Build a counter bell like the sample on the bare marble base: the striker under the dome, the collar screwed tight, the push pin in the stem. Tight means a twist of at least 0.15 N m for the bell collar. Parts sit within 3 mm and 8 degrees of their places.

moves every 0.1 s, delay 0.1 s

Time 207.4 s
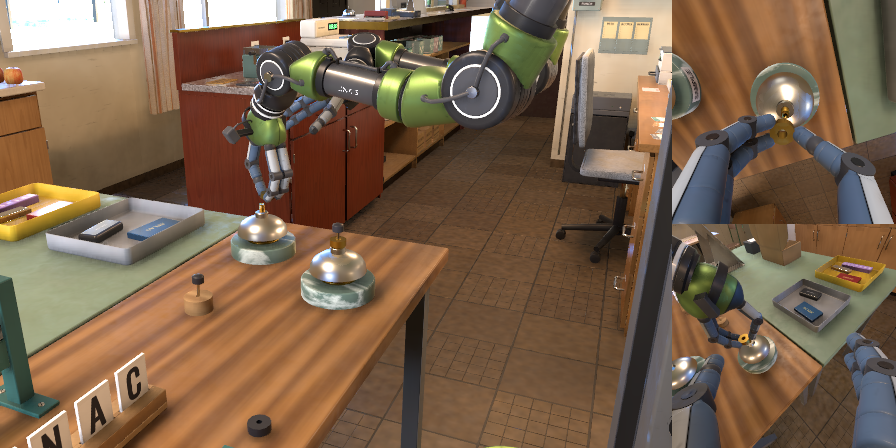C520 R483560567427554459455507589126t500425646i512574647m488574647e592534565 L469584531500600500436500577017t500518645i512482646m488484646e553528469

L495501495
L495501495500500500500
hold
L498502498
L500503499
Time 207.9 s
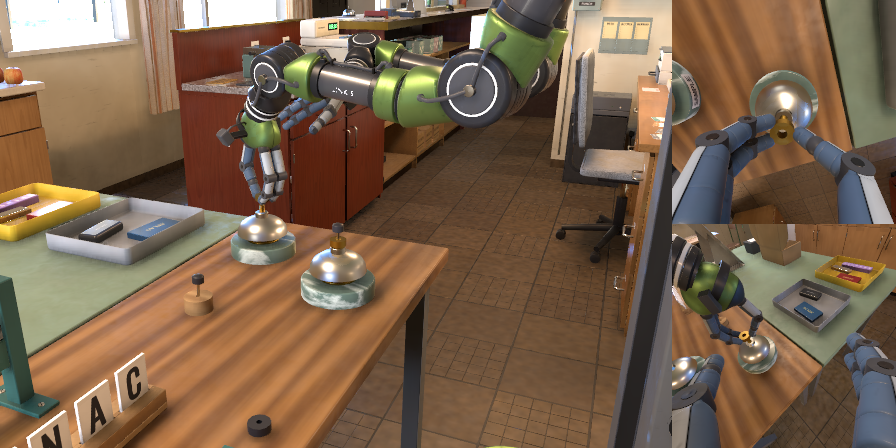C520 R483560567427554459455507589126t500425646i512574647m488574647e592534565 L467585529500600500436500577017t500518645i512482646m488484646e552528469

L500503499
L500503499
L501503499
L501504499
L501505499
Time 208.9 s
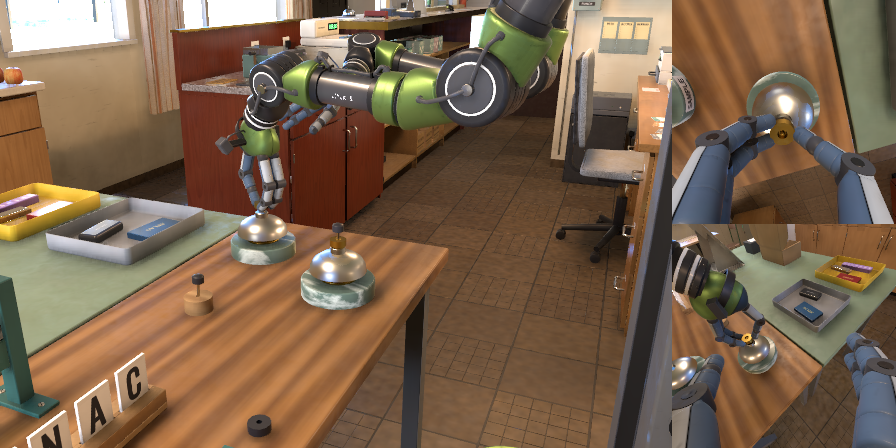C520 R483560567427554459455507589126t500425646i512574647m488574647e592534565 L467588529500600500436500576017t500518645i512483646m488484646e551528469

Lt500491497m500508497
Lt500489496i500508498m500509497
hold
L501499499
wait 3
L501501499500522500500
L502502499500545500500
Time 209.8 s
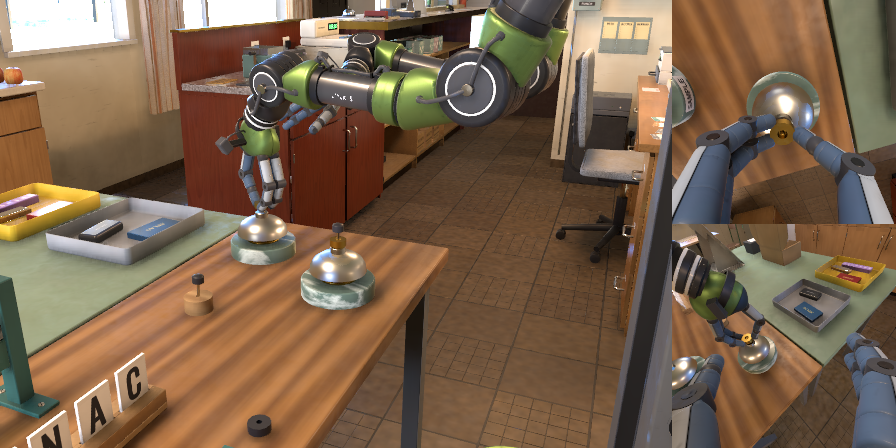C520 R483560567427554459455507589126t500425646i512574647m488574647e592534565 L467588529500600500439501579017t500518644i512483646m488485646e551527469

L502502499500563500500
L502501499501571500500t500491497m500507498
L502501499502574499500
L502501499502575499500
L502501499502575499500
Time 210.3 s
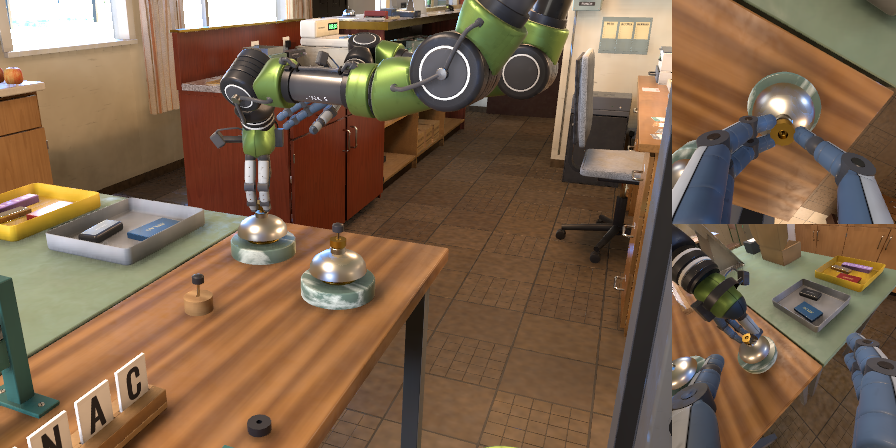C520 R483560567427554459455507589126t500425646i512574647m488574647e592534565 L467588529499600499526502597016t500518644i512484646m488485646e539521472

L502501499501572498500t500493498i500505499m500505499
L502501499501552498500t500498500i500501500m500502500
L501501499501526498500t500501500i500499500m500499500
L501501499500490499500t500502500i500498500m500498500
L500500499500460500500t500503500i500497500m500497500
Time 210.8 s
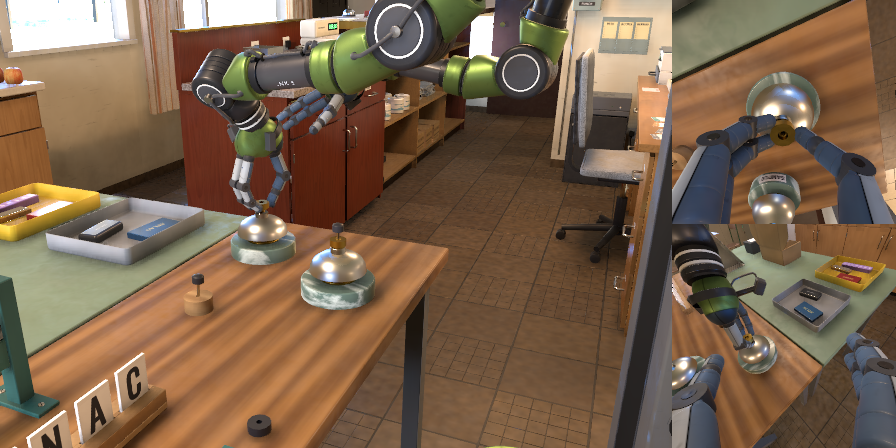C520 R483560567427554459455507589126t500425646i512574647m488574647e592534565 L467589529500600500575500566020t500520645i512483646m488483646e528511478

L501499499500439500500t500504500i500495500m500496500
L501498499500430500500t500501500i500498500m500498500
L502498499501426500500i500499500
L501498500501426501500t500497500i500503500m500503500
L501499501501426501500t500496500i500504500
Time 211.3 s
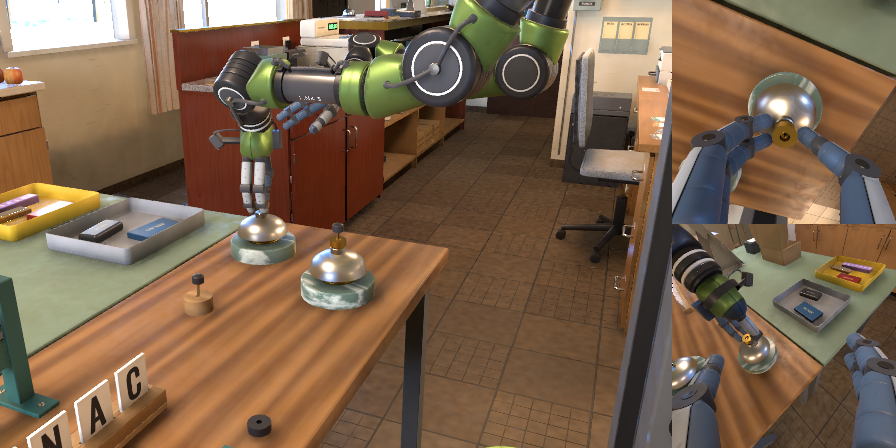C520 R483560567427554459455507589126t500425646i512574647m488574647e592534565 L467589529501600498495502600025t500522645i512480646m488481646e543524471

L500499501501432501500t500500501i500500501m500500501
L500499501501468501500t500494498i500504499m500504499
L501499500501511501500t500487494i500509496m500509496
L501499500501546501500t500483493i500513495m500514495
L501499500501564501500t500489496i500507498m500510497
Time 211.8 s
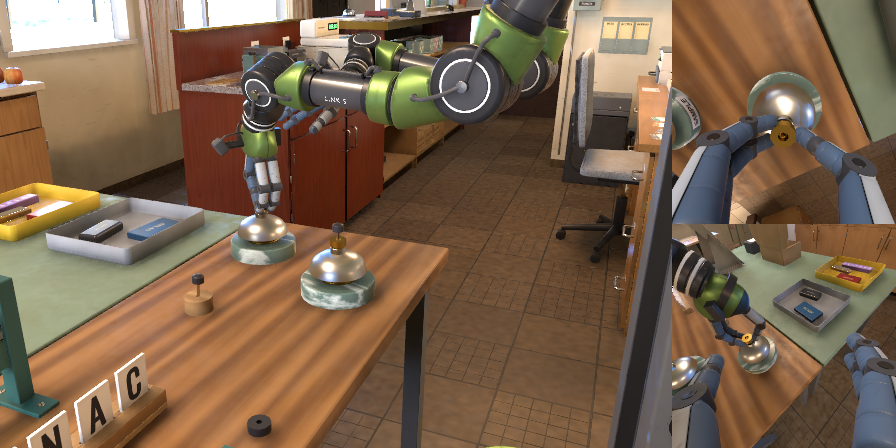C520 R483560567427554459455507589126t500425646i512574647m488574647e592534565 L467589529501600499464502593016t500518644i512485645m488484646e548526470

L501498499502572500500t500489496i500507498
L502498499502575500500t500487496i500508498m500511497
L502498499502576499500t500485495i500509497m500512496
L502498499502575499500t500488496i500507498m500509497
L502498499501558498500t500495498i500503499m500504499
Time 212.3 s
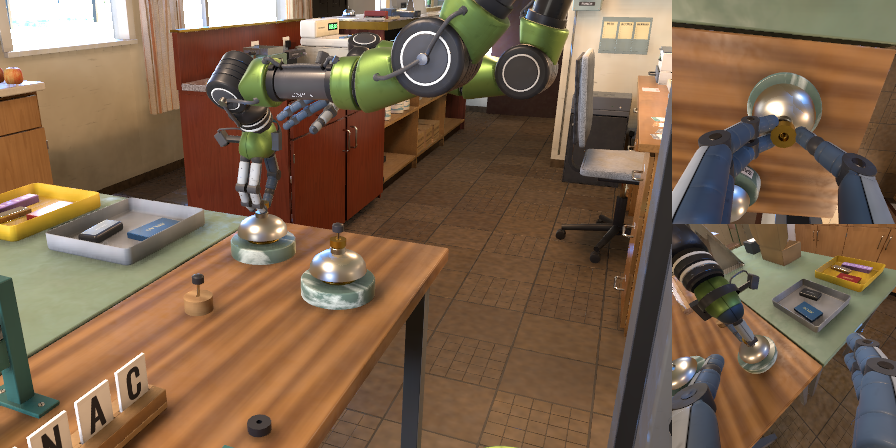C520 R483560567427554459455507589126t500425646i512574647m488574647e592534565 L467589529499600499558501582016t500518644i512486645m488485646e533515476

L502498499501534498500t500501500i500499500m500499500
L502498499501497499500t500502500i500498500m500498500
L501498499500465499500t500503500i500497500m500497500
L501499499500442500500t500503500i500496500m500496500
L501498500500431500500t500500499i500498500m500498500
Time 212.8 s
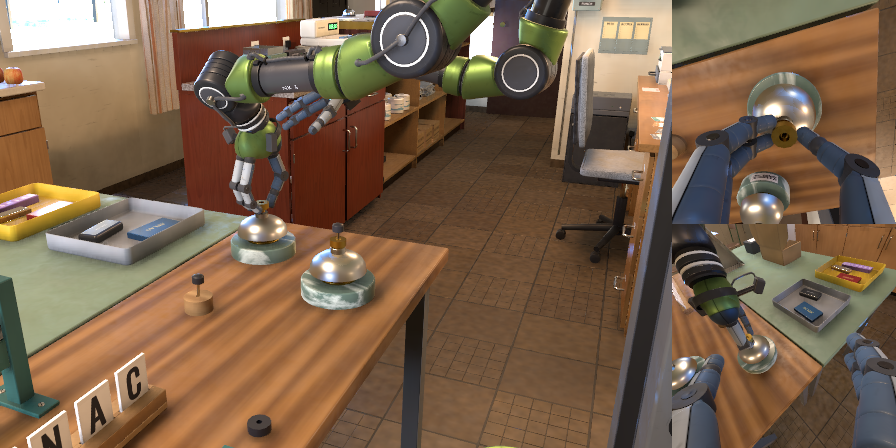C520 R483560567427554459455507589126t500425646i512574647m488574647e592534565 L467589529500600499555501583023t500523644i512483645m488482646e533515475

L502499500501427500500
L501498500501426500500t500502501i500500501m500502500
L501499500501427501500t500501501i500499501m500501500
L500498500501429501500t500494499i500504499m500506498
L500498501501460502500t500497501i500502501m500502501
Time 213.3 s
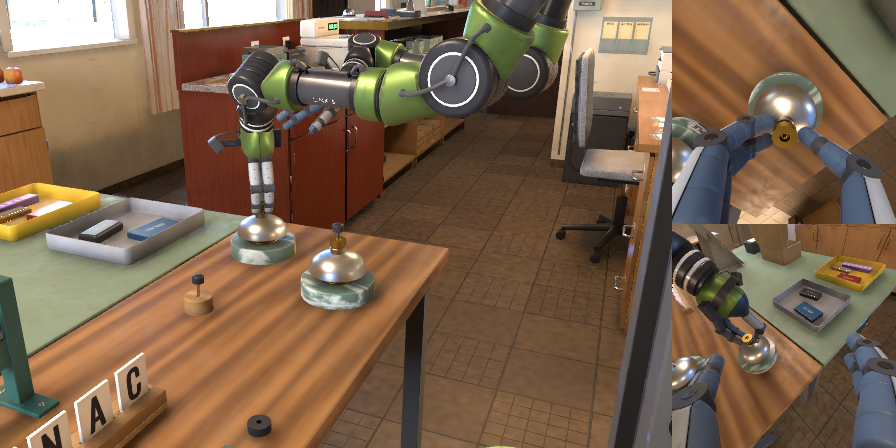C520 R483560567427554459455507589126t500425646i512574647m488574647e592534565 L467589529502600498460502592023t500522645i512482646m488483646e548526470

L501498501502502502500t500501500i500500501m500499500
L501499500501540501500t500494498i500505499m500507498
L501500500501562500500t500488495i500509496m500511496
L501500500501571500500t500492498i500506498m500507498
L501499500502574500500t500491497i500506498m500507498
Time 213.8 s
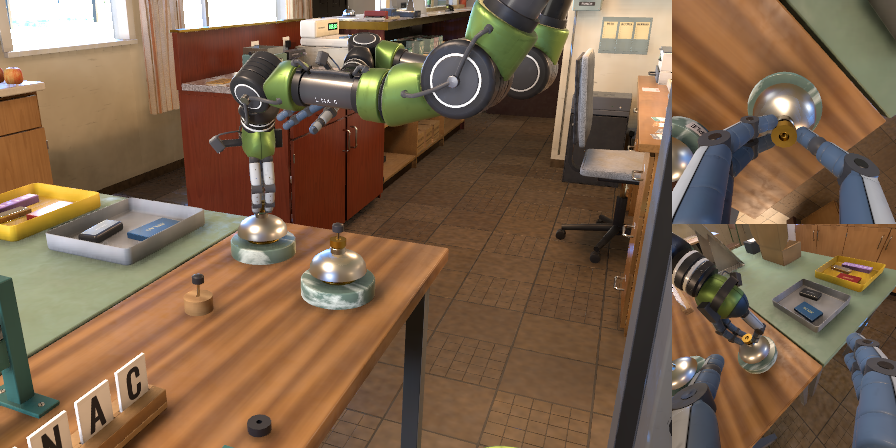C520 R483560567427554459455507589126t500425646i512574647m488574647e592534565 L467589529501600498497502600018t500520644i512485646m488485646e543523471

L502499500502575500500t500489497i500507498m500508498
L502499499501576499500t500488496i500508497m500509497
L502498499501561499500t500494499i500504499m500504499
L502498499501539498500t500501500i500499500m500499500
Lt500502500i500498500m500498500
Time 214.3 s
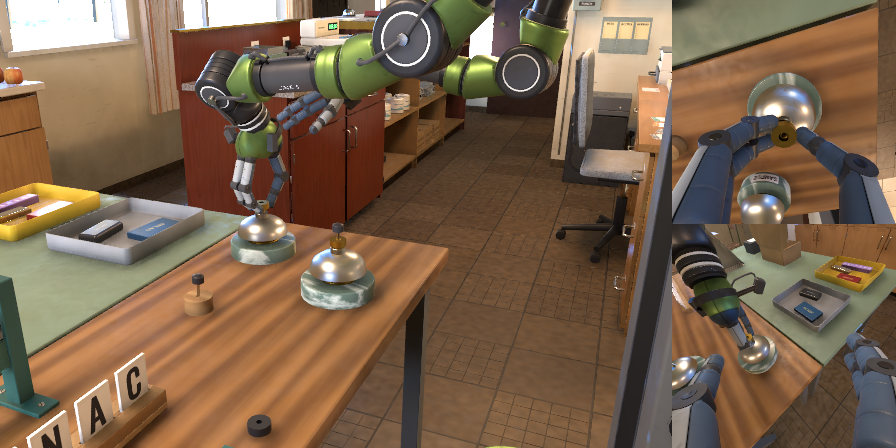C520 R483560567427554459455507589126t500425646i512574647m488574647e592534565 L467589529499600500576500565019t500521644i512484646m488484646e528511478

Lt500503500i500497500m500497500
Lt500503500i500497500m500497500
hold
L502499499t500501500i500495500m500495500
hold
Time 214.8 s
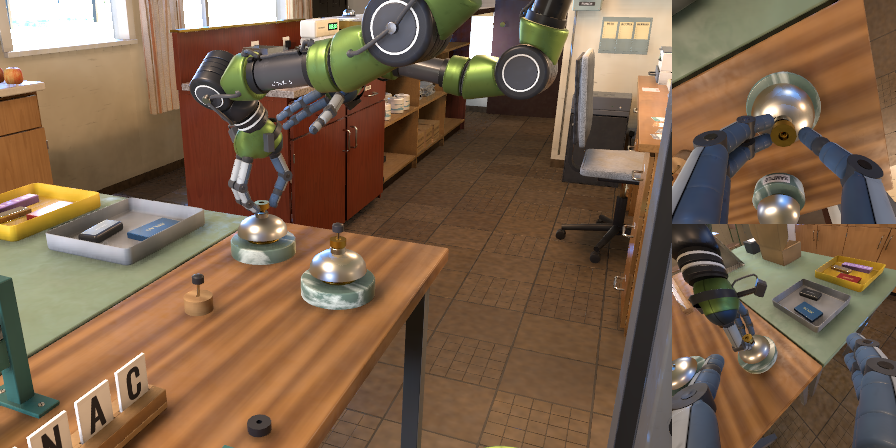C520 R483560567427554459455507589126t500425646i512574647m488574647e592534565 L467589529501600500580499560027t500524645i512480646m488480646e527509479

Lt500500501i500496501
L501499499500486500500t500501501m500498501
L501499499500464500500
L501499499500443501500i500499500
L501499499500432500500t500499500i500501500m500501500
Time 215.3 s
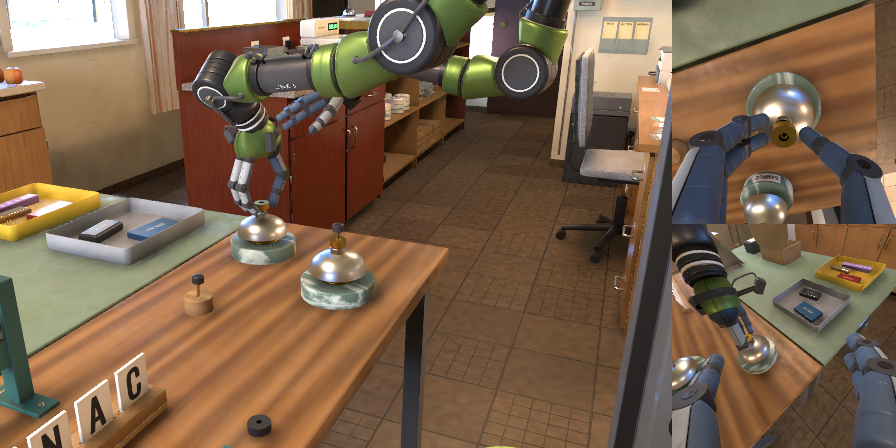C520 R483560567427554458455507589126t500425646i512574647m488574647e592534565 L467589529500600499559500581032t500525645i512476647m488476647e532515476

L501498500500427500500t500497499i500503499m500503499
L501498500501426501500t500494499i500505499m500505499
L501498500501426501500t500496500i500505500m500505500
L501498500501427502500t500499501
L500498501502451502500i500499500m500499500
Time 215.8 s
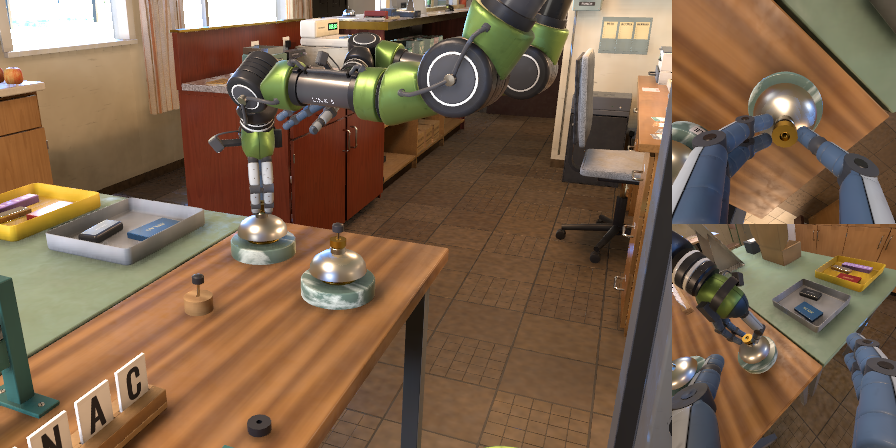C520 R483560567427554459455507589126t500425646i512574647m488574647e592534565 L467589529502600498463502593023t500522645i512481646m488481646e548526470

L500498501502493502500t500493497i500504498m500504498
L501498501501533501500t500485494i500509496m500509496
L501499500500559500500t500480492i500515495m500515495
L501499500500570500500t500480492i500514496m500513496
L502498499501575500500
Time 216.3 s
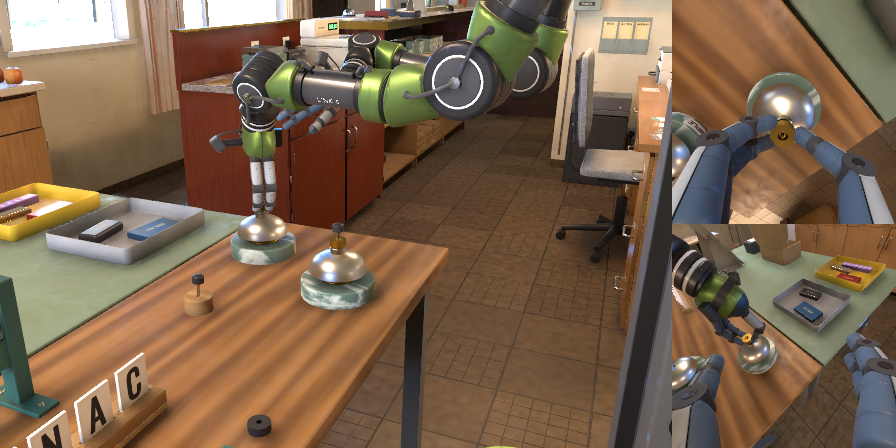C520 R483560567427554459455507589126t500425646i512574647m488574647e592534565 L467589529500600498492502600015t500518644i512485645m488485645e544524471

L502498499502576500500t500483493i500511496
L502498499502576499500t500485494i500510497m500511497
L502498499502566498500t500491497i500506498m500506498
L502498499501544498500t500499500i500501500m500501500
L502498499501512498500t500501500i500499500m500499500
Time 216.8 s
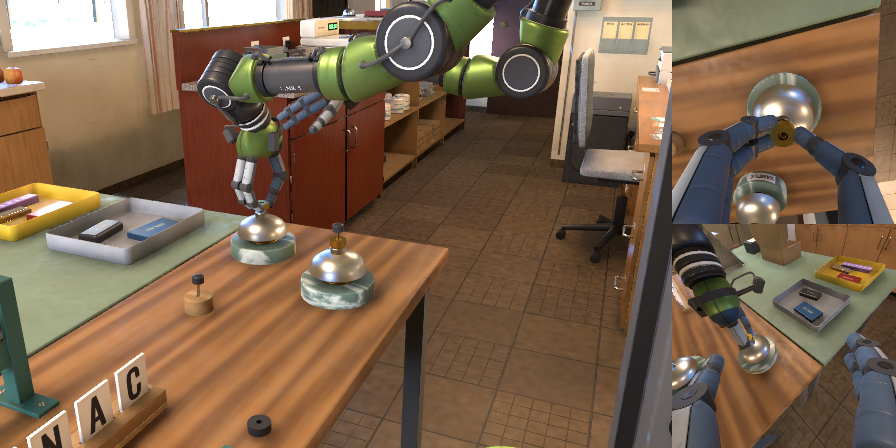C520 R483560567427554459455507589126t500425646i512574647m488574647e592534565 L467589529499600500575501566017t500518644i512485645m488484645e529511478

L501498499500477499500t500502500i500497500m500497500
L501499499500450500500t500503500i500496500m500496500
L501498499500435500500
L501498499501428500500t500499499i500499500m500499500
L501498499501426500500t500499499
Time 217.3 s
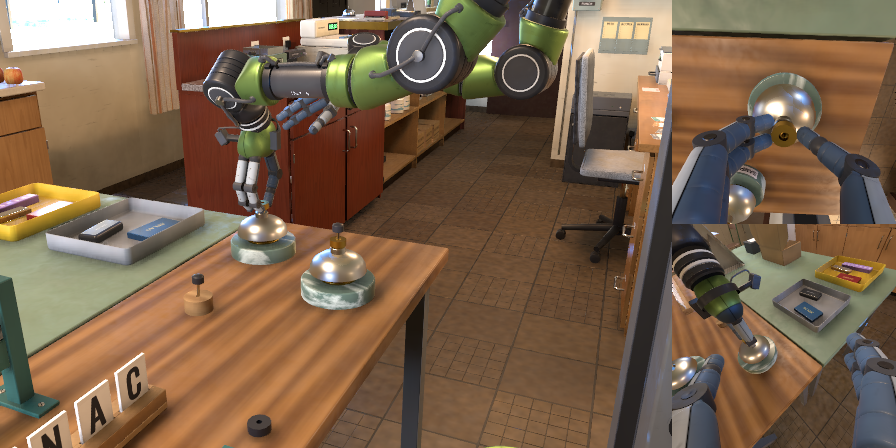C520 R483560567427554459455507589126t500425646i512574647m488574647e592534565 L467589529500600498527502596024t500522644i512481646m488480646e538520473

L501499500502426501500t500497501i500503501m500503501
L501499500501427501500t500503501
L500499501502444502500t500501501i500499501m500499501
L501498501502485501500t500495498i500503499m500502499
L501499501501526501500t500484495i500510496m500511496
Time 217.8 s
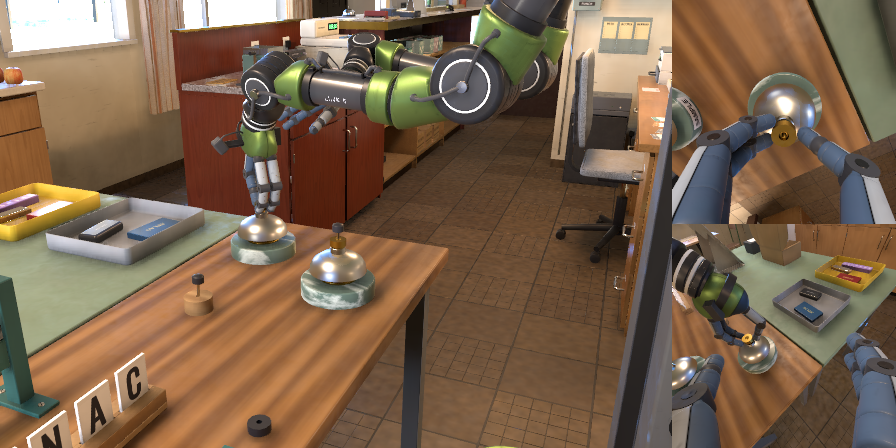C520 R483560567427554459455507589126t500425646i512574647m488574647e592534565 L467589529501600500447501585023t500522645i512482647m488482647e550527469

L501499500500555501500t500479492i500515494m500516494
L501499500500569500500t500484494i500512496m500513496
L502499499501574500500
L502499499501576499500t500487495i500510497m500510497
L502499499502576499500t500488496i500509497
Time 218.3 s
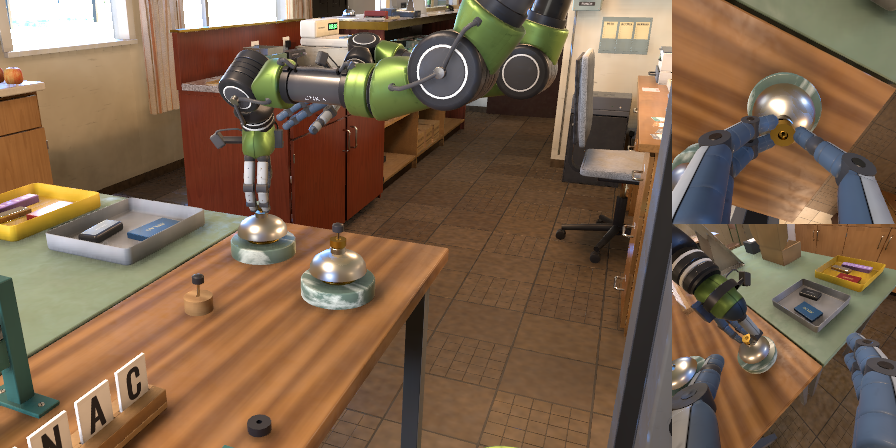C520 R483560567427554459455507589126t500425646i512574647m488574647e592534565 L467589529499600498529502596015t500518644i512486646m488485646e538520473

L502499499501569498500t500492497i500506498m500506498
L502498499501548498500t500498500i500501500m500502500
L502498499501519498500t500501500i500499500m500499500
L501499499501483499500t500502500i500498500m500498500
L501499499500455500500t500503500i500497500m500497500
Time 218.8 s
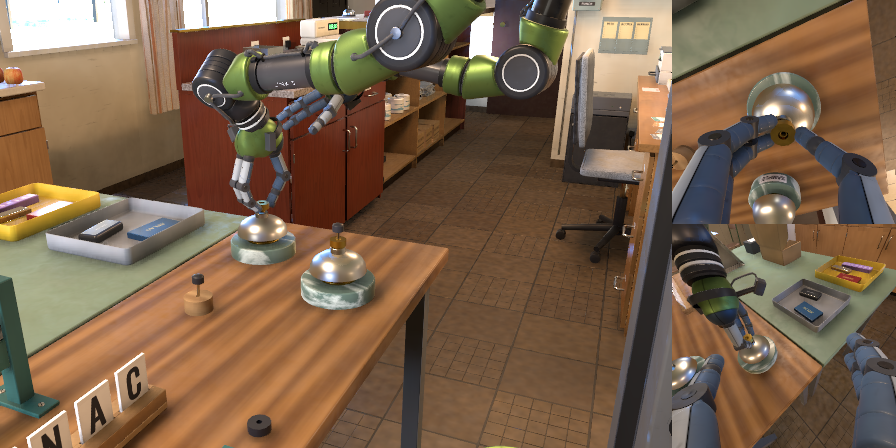C520 R483560567427554459455507589126t500425646i512574647m488574647e592534565 L467589529500600500574500568019t500520644i512484646m488483646e529512478

L501499499500437500500t500503500i500496500m500496500
L502499499500429500500t500501500i500498500m500498500
L501499499501426500500
L501499500501426501500t500497501i500502501m500503501
L500498500502427501500m500503500
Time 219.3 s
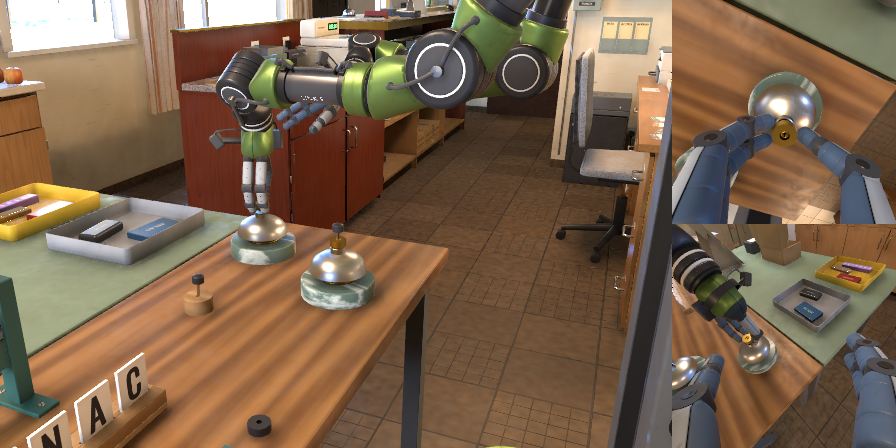C520 R483560567427554459455507589126t500425646i512574647m488574647e592534565 L467589529501600498490502600024t500522645i512481646m488480647e544524471

L500498501502438502500t500500501m500503500
L501498501502476502500t500496499i500503499m500503499
L501499500501518501500t500491496i500506497m500506497
L501499500500551500500t500492497
L501499500500567500500i500505499m500506499
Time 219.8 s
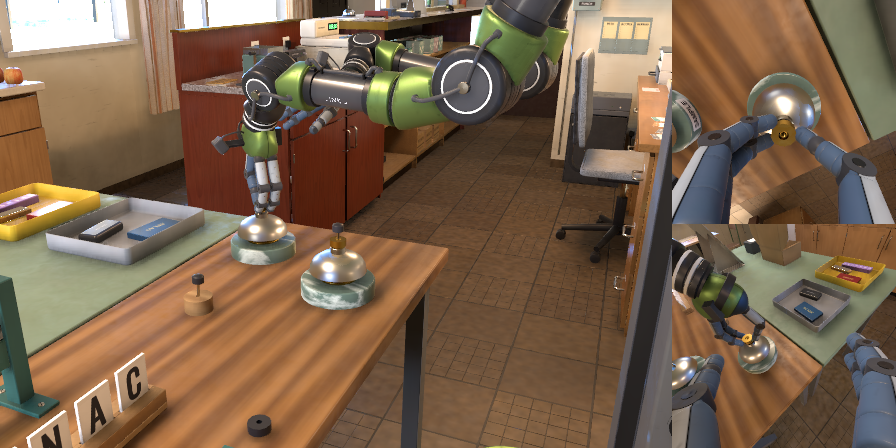C520 R483560567427554459455507589126t500425646i512574647m488574647e592534565 L467589529500600499467501594018t500520645i512485645m488484646e548526470

L502499500501573500500t500490497i500506498m500508498
L502499500502575500500t500487496i500509498m500510497
L502499499502576499500t500486495i500509497m500511496
L503498499501572498500t500490497i500506498m500508498
L503498499501553498500t500497499i500502499m500503499
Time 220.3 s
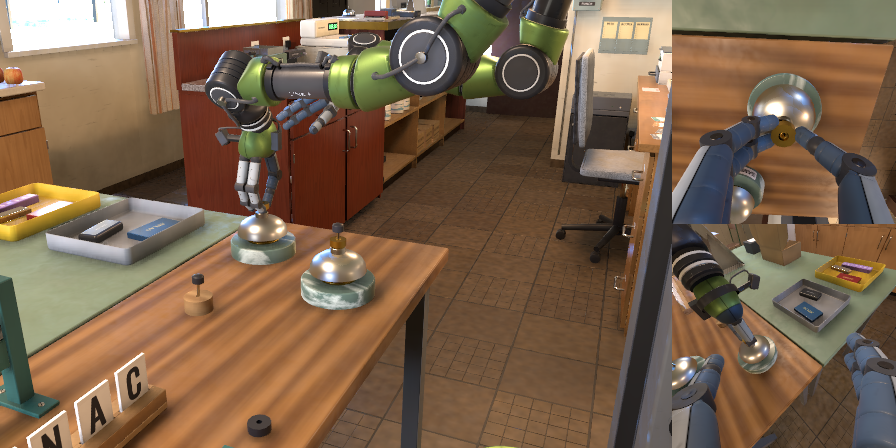C520 R483560567427554459455507589126t500425646i512574647m488574647e592534565 L467589529499600499561501579017t500519645i512486646m488484646e532515476

Lt500501500i500499500m500499500
Lt500502500i500498500m500498500
Lt500503500i500497500m500497500
Lt500504500i500496500m500496500
Li500496500
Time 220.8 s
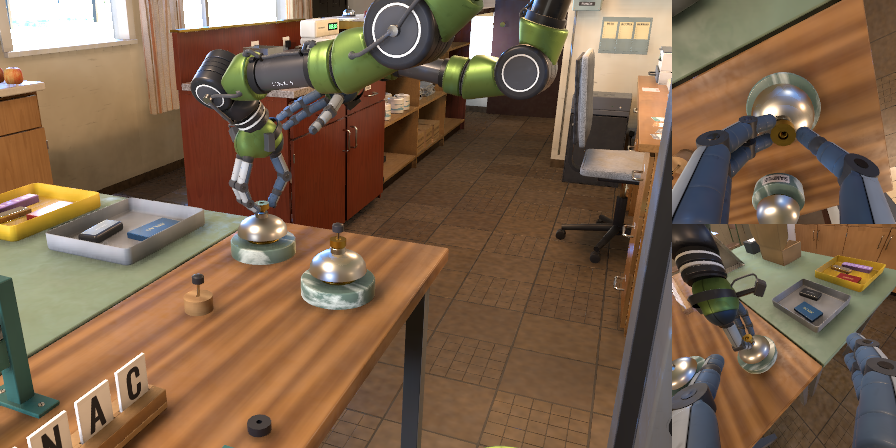C520 R483560567427554459455507589126t500425646i512574647m488574647e592534565 L468589529500600500580500560024t500523645i512482646m488480646e527510479

L501499499t500501500
Li500496500m500497500
L500499499500496500500t500500501
L500499499500477500500t500501500
L500499499500455501500t500501500i500498500
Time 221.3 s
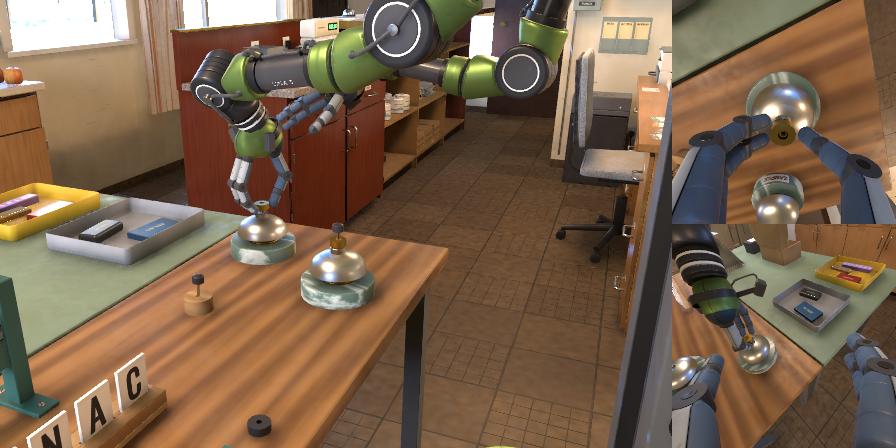C520 R483560567427554459455507589126t500425646i512574647m488574647e592534565 L467589529500600500576500565030t500524645i512477646m488477646e528511478

L501499499500438501500t500501500m500499500
L502498499500430500500m500501500
L502498500501427500500t500497500i500503500m500503500
L501498500501426501500t500497500i500502500
L500498501501426501500t500496500i500504500m500505500
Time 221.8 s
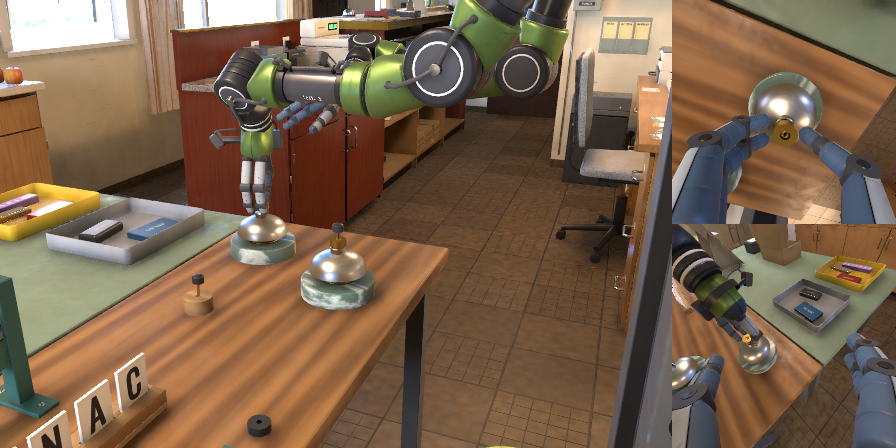C520 R483560567427554459455507589126t500425646i512574647m488574647e592534565 L467589529501600498495502600028t500523645i512478646m488478646e543524471

L500498501502432502500t500496500i500504500m500505500
L500498501502467502500t500501500
L501499501502510501500t500501500i500504500
L501499500501546501500t500494498i500503499m500503499
L501500500500565500500t500485495i500508497m500509496
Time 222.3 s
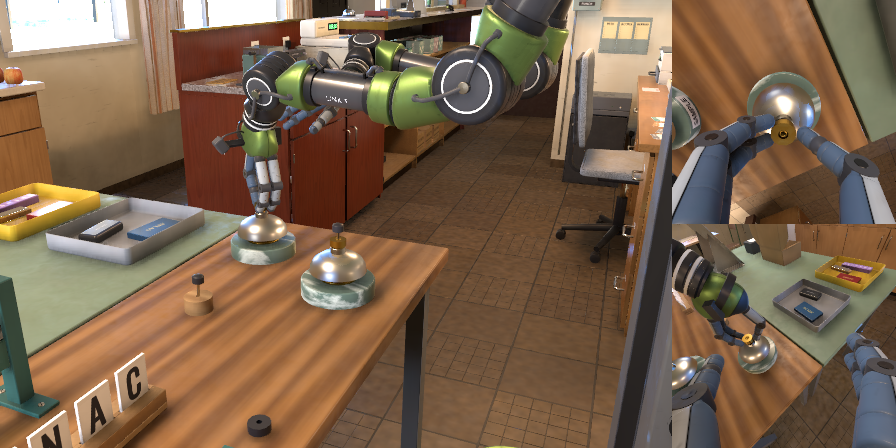C520 R483560567427554459455507589126t500425646i512574647m488574647e592534565 L467589529500600499463501593021t500521645i512482646m488483646e548526469

L500499500501572500500t500480492i500512495m500514494
L501499500501575500500t500483493i500510496m500512495
L502498499501575499500i500509497m500512496
L502498499501574499500t500487496i500507498m500510497
L502497499501557498500t500495498i500503499m500504499
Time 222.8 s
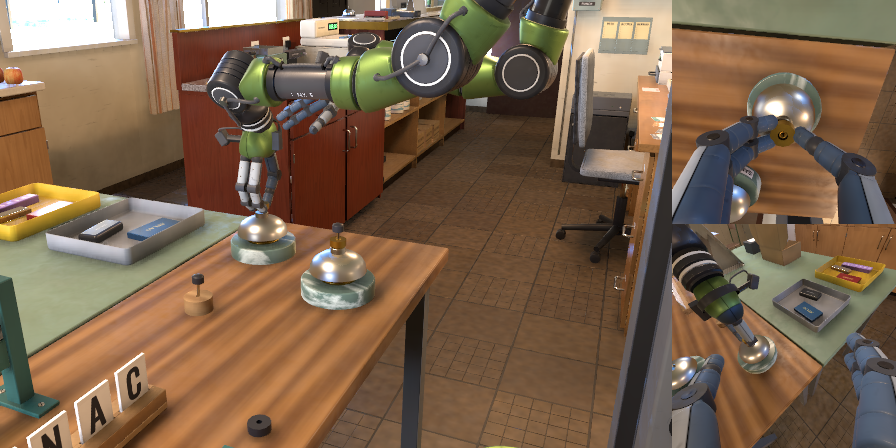C520 R483560567427554459455507589126t500425646i512574647m488574647e592534565 L467589529499600499558502581015t500518644i512485645m488485645e533516476

L501498499501533498500t500501500i500499500m500499500
L501498499501497499500t500502500i500498500m500498500
L501498499500464500500t500503500i500497500m500497500
L501498499500442500500i500497500m500497500
L501498499500431500500t500500499i500499500m500499500
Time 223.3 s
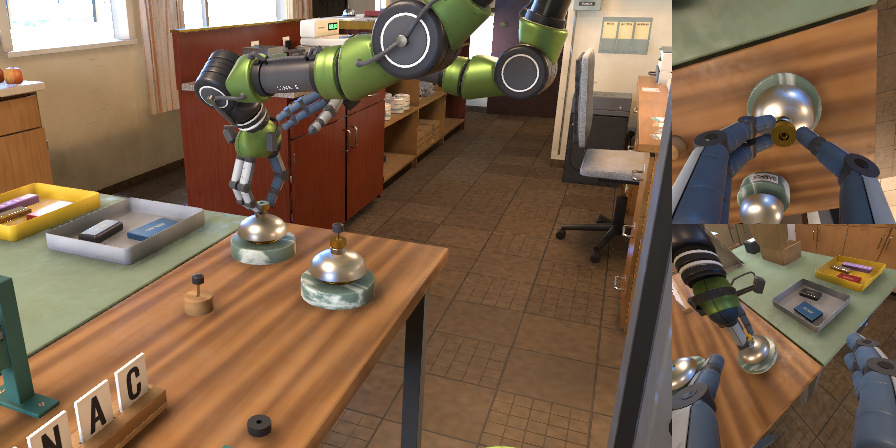C520 R483560567427554459455507589126t500425646i512574647m488574647e592534565 L467589529499600499555501583023t500522644i512482645m488482646e533516475

L501499499501427500500
L501499499501426500500t500500502i500499502m500501501
L501499500502426501500t500501502i500502502m500502501
L500499500502429501500t500502501i500499501m500499500
L501499501502459502500t500495498i500503499m500503499
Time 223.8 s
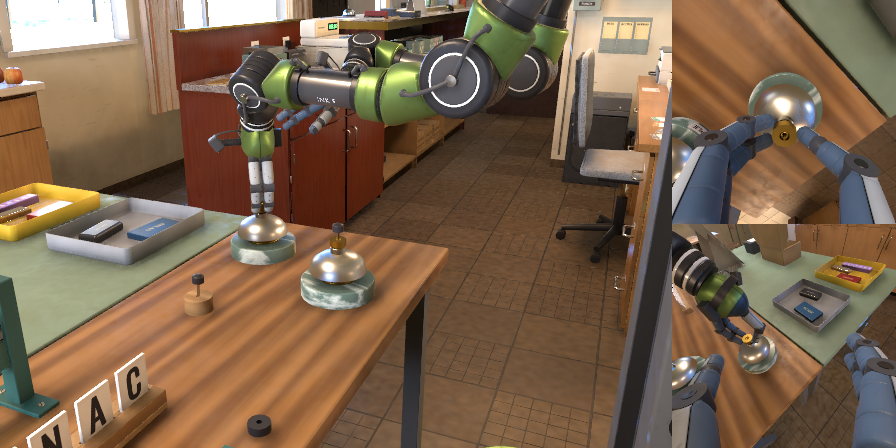C520 R483560567427554459455507589126t500425646i512574647m488574647e592534565 L467589529501600499460502592024t500523646i512482647m488482647e548526470

L501498501501502502500t500486495i500510496m500511496
L501499500500540501500t500480492i500515494m500517494
L501499500500562500500t500482492i500514495m500516494
L501499500501571500500t500485494i500509497m500512496
L502499499501575500500t500485494i500509497m500513496
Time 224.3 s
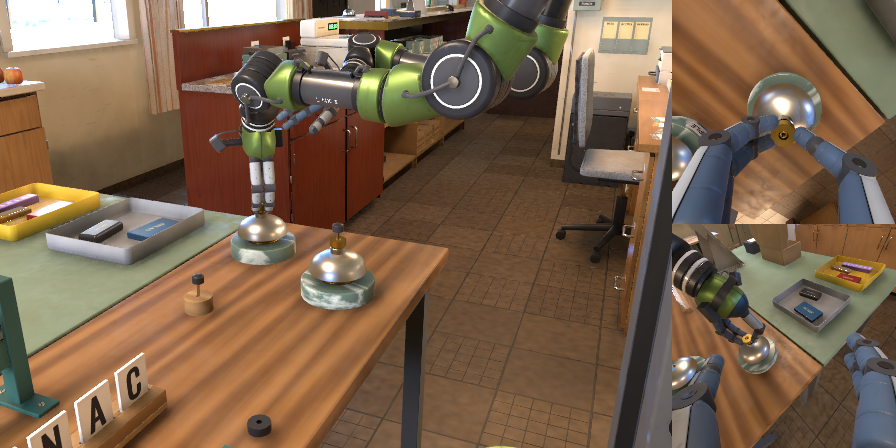C520 R483560567427554459455507589126t500425646i512574647m488574647e592534565 L467589529500600498496502600015t500518644i512486645m488485646e543524471

L502498499501576499500m500512496
L502499499501576499500t500487495i500508497
L502498499501561498500t500494498i500504499m500505498
L502498499501539498500t500501500i500499500m500499500
L501498499501504498500t500501500i500498500m500498500
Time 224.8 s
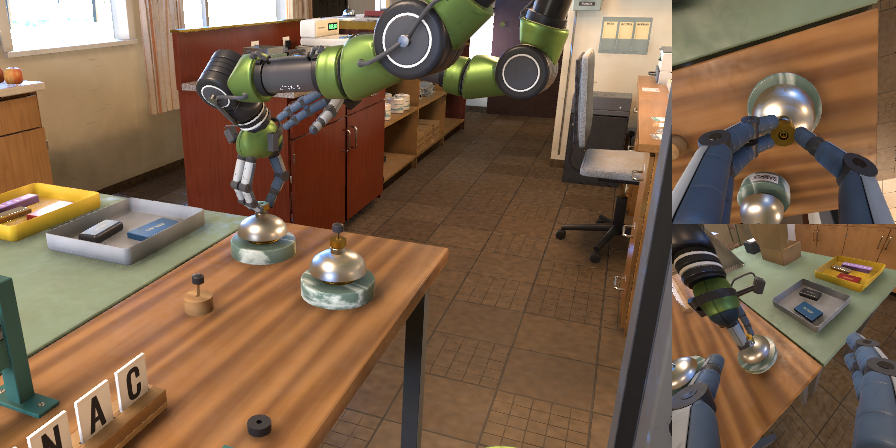C520 R483560567427554459455507589126t500425646i512574647m488574647e592534565 L467589529499600499576501565017t500519644i512485645m488484646e529511478

L501499499500471499500t500502500i500497500m500497500
L501499499500446500500t500503500i500497500m500497500
L501499499500433500500t500500499i500499500m500500499
L501499499501427501500t500500499m500500499
L501499499501426501500t500502501i500498501m500499501
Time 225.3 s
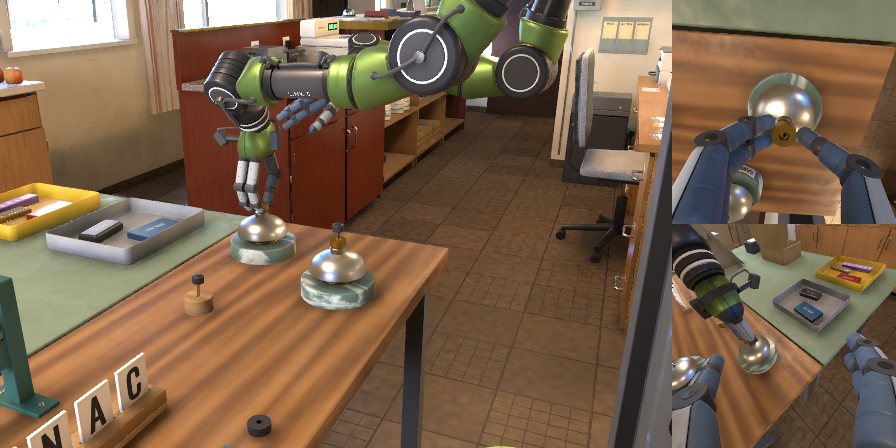C520 R483560567427554459455507589126t500425646i512574647m488574647e593534565 L467589529500600498523502597022t500522643i512482645m488482645e539520472

L501499500502426501500t500502502i500499501m500499501
L501498500502427501500t500494499i500505499m500505499
L500498501502451502500t500484495i500512496m500513496
L501498501501494502500t500500501i500499500m500500501
L501499500501534501500t500495499i500503500m500505499
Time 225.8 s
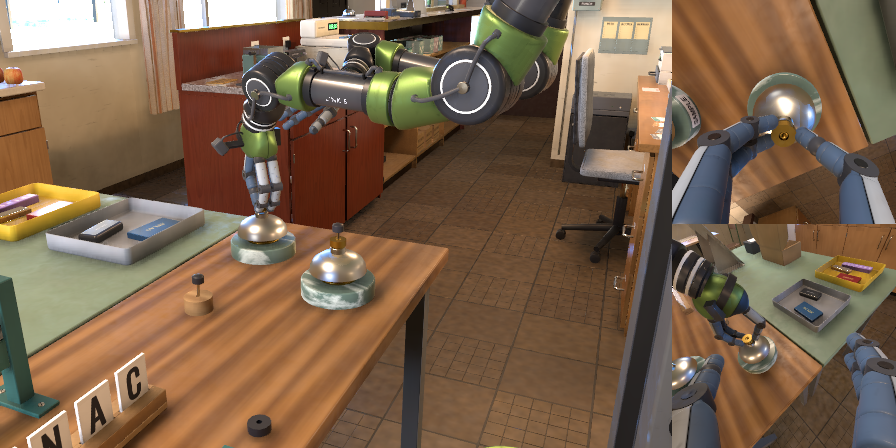C520 R483560567427554459455507589126t500425646i512574647m488574647e592534565 L467589529500600499448501585018t500520644i512485645m488483646e550527469

L501499500500559500500t500487495i500509497m500512496
L501499500501570500500t500482492i500514495m500514494
L502499500501574500500t500484493i500511496m500512495
L502499499501575499500t500484494i500511496m500513495
L502498499501575499500
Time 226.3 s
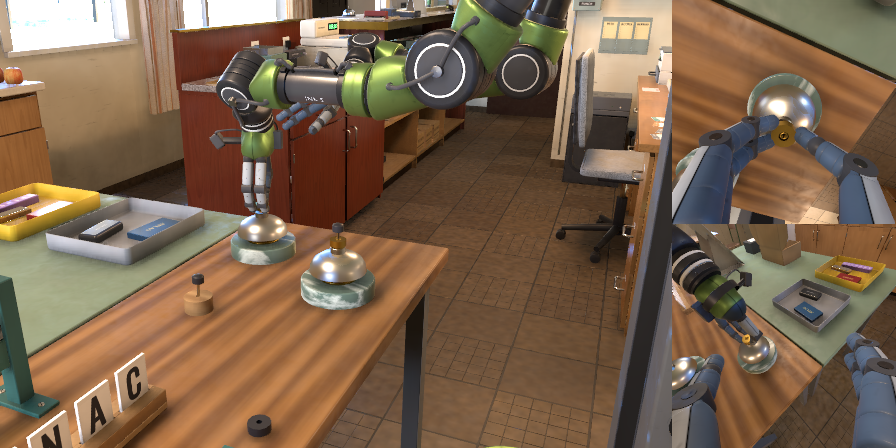C520 R483560567427554459455507589126t500425646i512574647m488574647e592534565 L467589529499600498533502594016t500519644i512486645m488484646e538520473

L503498499501565498500t500491497i500506498m500507498
L503498498501543498500t500499500i500501500m500501500
Lt500501500i500499500m500499500
Lt500502500i500498500m500498500
Lt500503500i500497500m500497500
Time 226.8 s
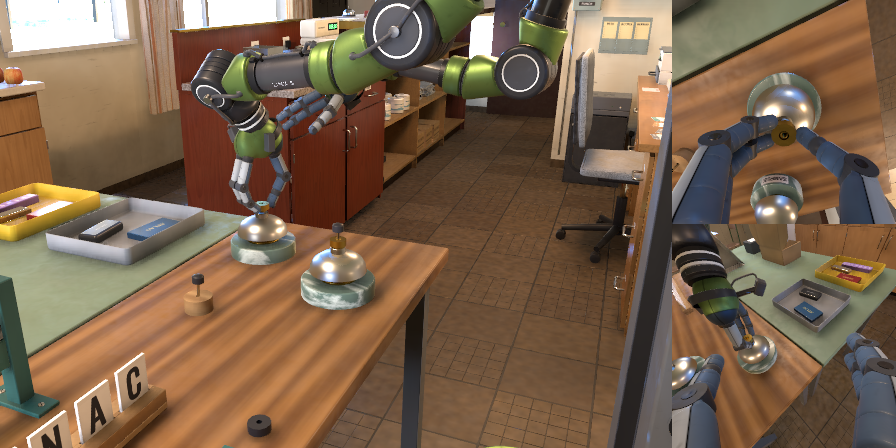C520 R483560567427554459455507589126t500425646i512574647m488574647e592534565 L467589529500600500579500561021t500521644i512484646m488483646e527510479

hold
hold
Lt500498500
hold
L500499500500490500500
L500499500500469501500i500498500m500498500
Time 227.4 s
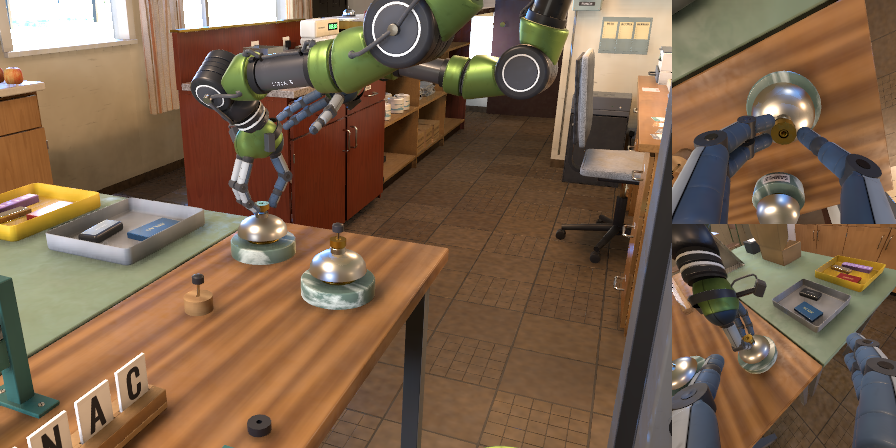C520 R483560567427554459455507589126t500425646i512574647m488574647e592534565 L467589529500600500579500561023t500522644i512482646m488480646e527510479

L500499500500447501500
L501499499500434501500m500498500
L501498500501428500500t500498500i500501500m500501500
L502498500502426500500i500501500m500501500
L501498500502426501500t500502501i500503501m500504501
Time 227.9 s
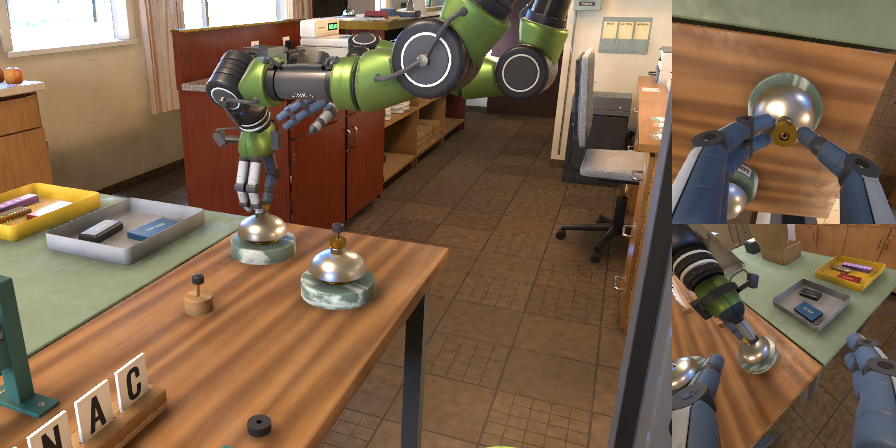C520 R483560567427554459455507589126t500425646i512574647m488574647e592534565 L467589529500600498517502599024t500522645i512481646m488479646e541522471

L501499500502427501500
L500498501502444501500t500497500i500501500m500502500
L501498501501485501500t500488496i500507497m500507497
L501499501501526501500t500496500i500501500m500502500
L501499500500555501500t500498499i500503499m500504499
